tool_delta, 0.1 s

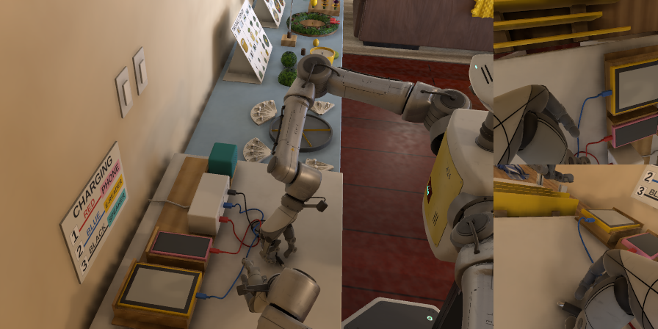R 108 994 826, 14 96 -26, -89 1 -45, 14, tips 16 29 122, 18 72 124, 6 47 80, -11 43 72. L 11 841 662, -34 19 92, 2 -98 21, 16, tips 15 -28 134, 16 -74 136, 7 -47 80, -11 -44 71. Base. Camera 1805, 1 63 78, 100 -2 0

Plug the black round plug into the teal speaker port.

R499500509500500500500t500500500i500500500m500500500r500500500 Lt500499500i500500500m500500500r500500500 B500500500
